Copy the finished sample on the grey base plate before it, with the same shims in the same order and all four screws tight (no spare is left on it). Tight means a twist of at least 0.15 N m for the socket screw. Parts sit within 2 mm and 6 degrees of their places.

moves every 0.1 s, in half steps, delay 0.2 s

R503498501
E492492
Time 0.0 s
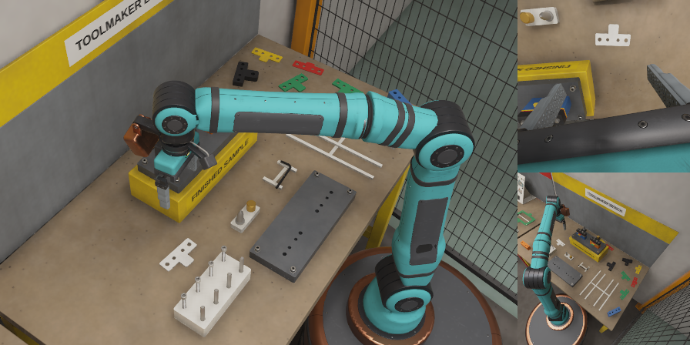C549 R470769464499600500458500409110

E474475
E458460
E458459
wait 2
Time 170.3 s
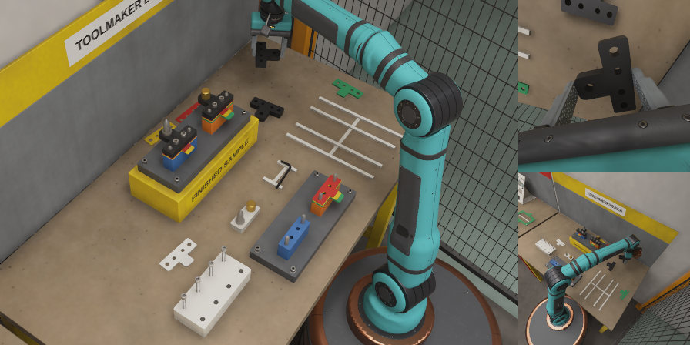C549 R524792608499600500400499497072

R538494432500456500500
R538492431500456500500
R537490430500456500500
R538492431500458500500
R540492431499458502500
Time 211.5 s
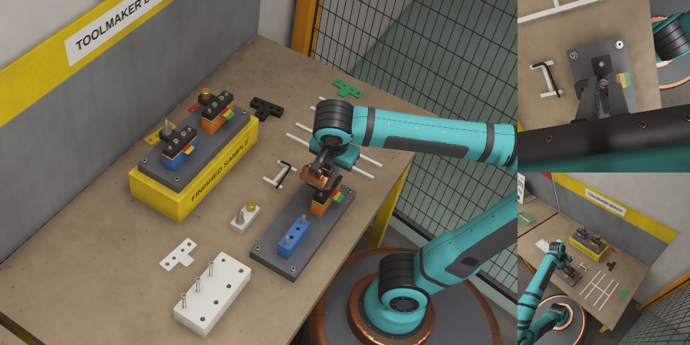C549 R563792500518595525583498444012

R499504498
R500504500
R502502499
hold
hold
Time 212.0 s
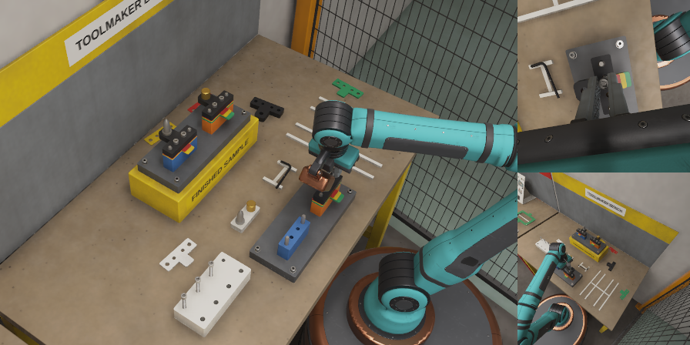C549 R562793500518595525583498444012

hold
hold
hold
R500500500
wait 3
R502500499497500502500
R500502500493500504500
R500502500491500508500
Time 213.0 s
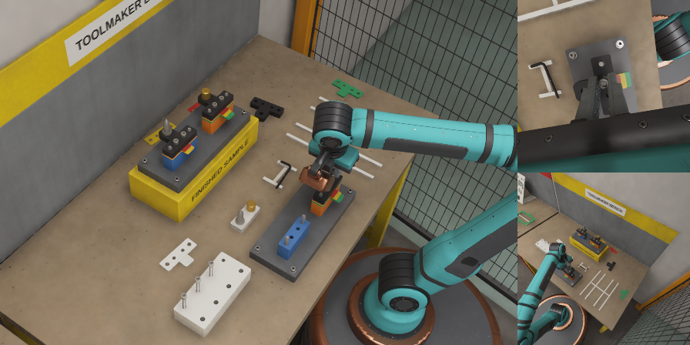C549 R562793500518595525583498444012

R502502499489500509500
R501500497489500509500
R501502497490500507500
R501502497490500507500
R502502499490500507500
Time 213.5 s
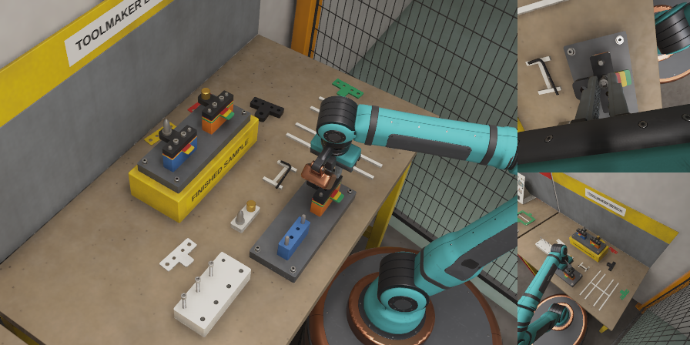C549 R562794500513597518583499445013

R502502499488500508500
R503502501488500508500
R502502499488500508500
R502502499490500507500
R500502500490500507500
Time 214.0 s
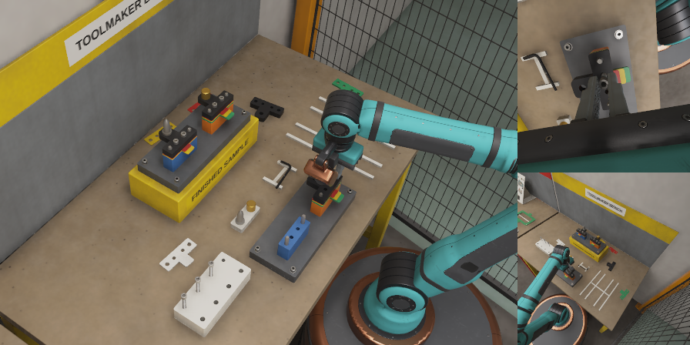C549 R563795500508599510583499445013

R500502500490500507500
R500502500488500508500
R500502500491500508500
hold
R500500500497500502500
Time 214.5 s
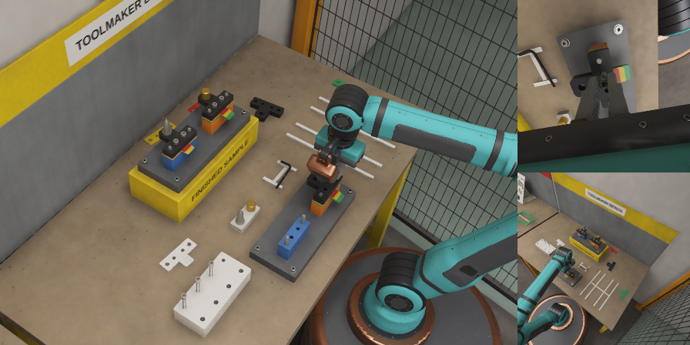C549 R563795500502600502583499445013

hold
hold
hold
hold
R502502499
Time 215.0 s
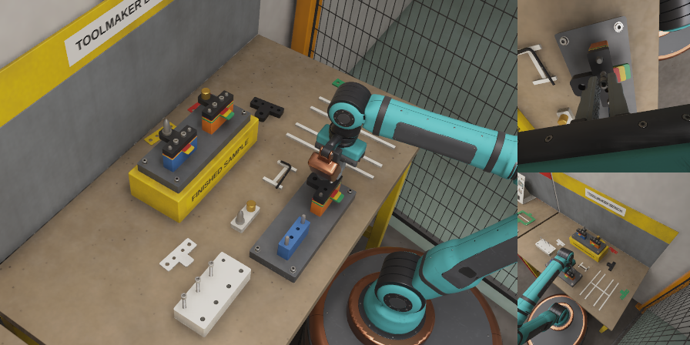C549 R563796500500600499583500445012

R502504499
hold
R500504500
R500504500
R502504499
R501504497
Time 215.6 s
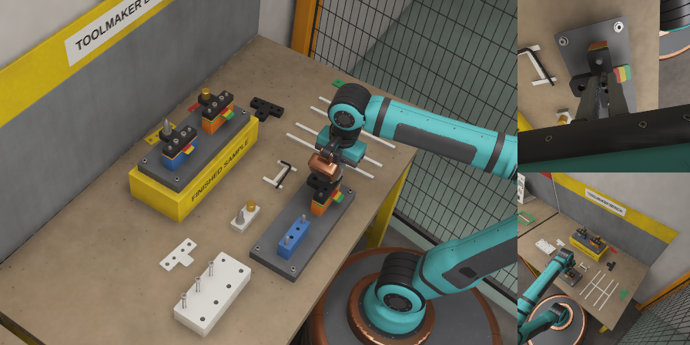C549 R563797500500600499583500445012

R501504497
R499504498
R499504498
R500506500
R501506502
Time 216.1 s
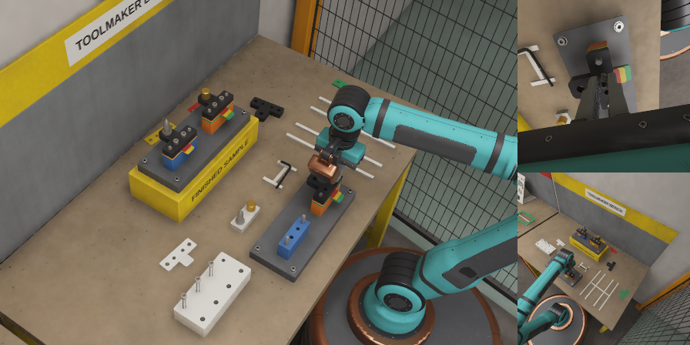C549 R562798500500600499583500445012

R501504502
R500502500
R500502500
R502504499
R502506499
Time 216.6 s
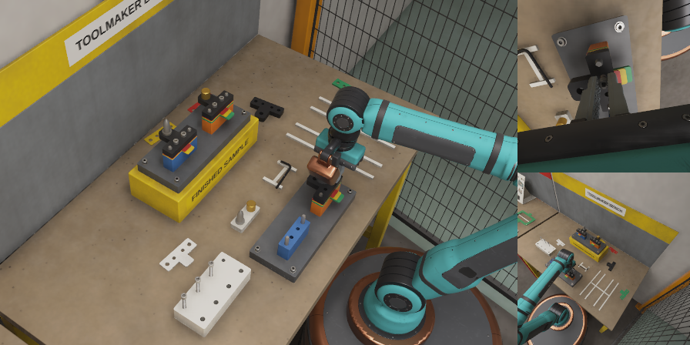C549 R562799500500600499583500445012

R502506499
R500506500
R500504500
hold
R500500500
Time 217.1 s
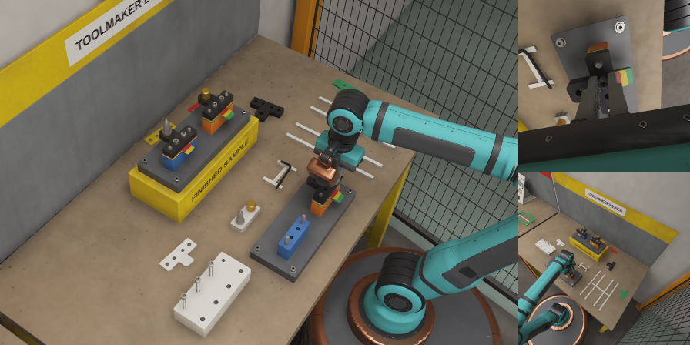C549 R562800500500600499583500445012

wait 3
R500500500
hold
R502502499
R502502499
R502502499
R501502497
hold
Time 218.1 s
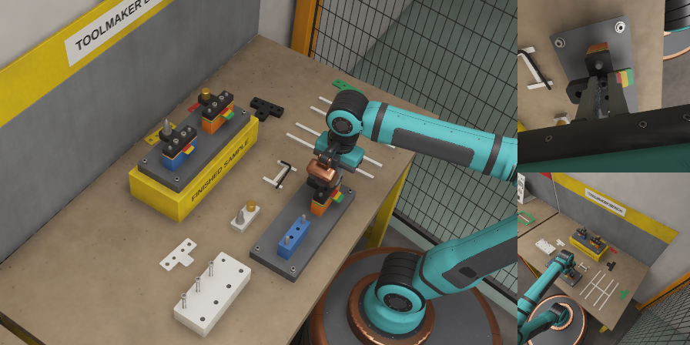C549 R562801500500600499583500445012

R502498499500500500500
R503498498
hold
hold
hold
hold
R502498499
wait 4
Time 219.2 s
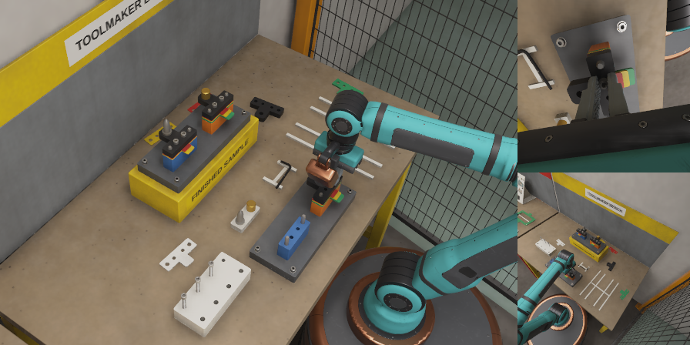C549 R562801500500600500583500445012

hold
hold
hold
R502498499500500500515
R502498499500500500509
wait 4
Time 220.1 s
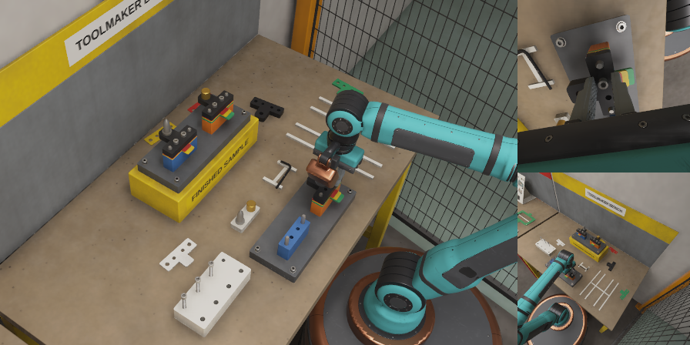C549 R562801500500600500583500445021

hold
R502498499500492500500
R502498499500482500500
R502496499500472500500
R502496499500464500500
R501496497500460500500
R501498497500458500500
R500498500499458498500
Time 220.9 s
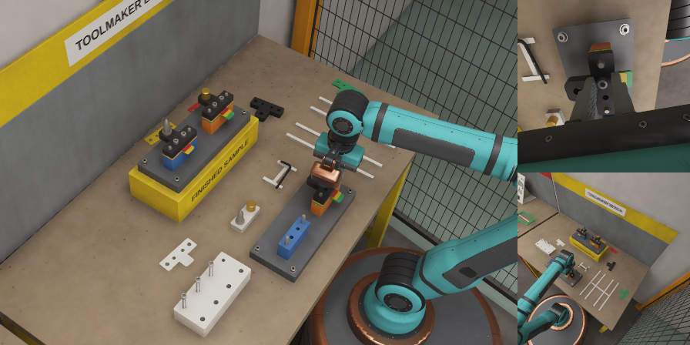C549 R562801500500600500591500458021

R500496500499458498500
R500496500500460500500
R500496500500460500500
R502496500500458500500
R500496500500460500500
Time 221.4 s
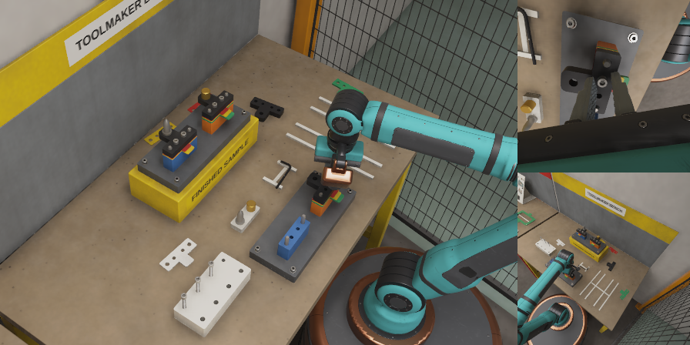C549 R562801500500600500599500489021

R500498500500466500500
R500498500500474500500
R500498500500484500500
hold
hold
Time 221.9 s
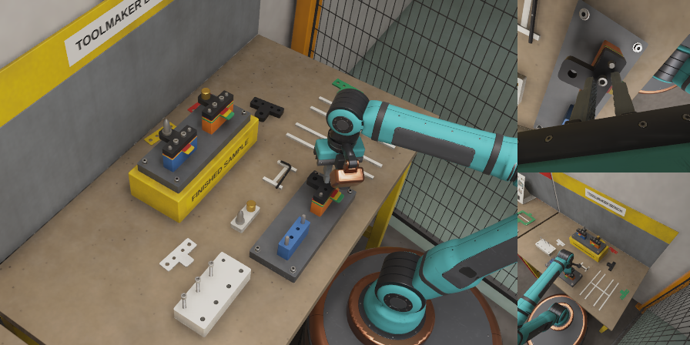C549 R562800500500600500599500517021

hold
R500500500
R500500502
hold
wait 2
R500498500500500500494
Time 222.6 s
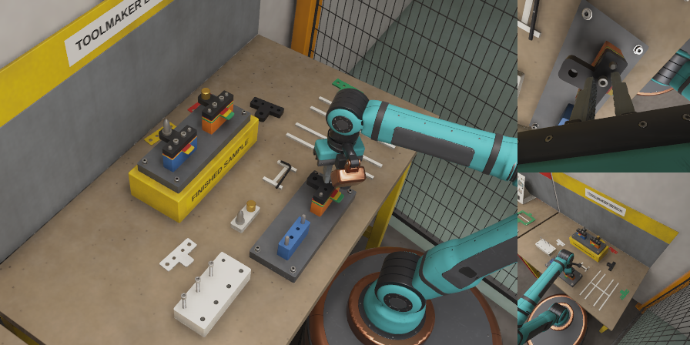C549 R562800500500600500598500520021

hold
R500500500500500500494
R500500500500500500494
hold
hold
R502498500500500500496
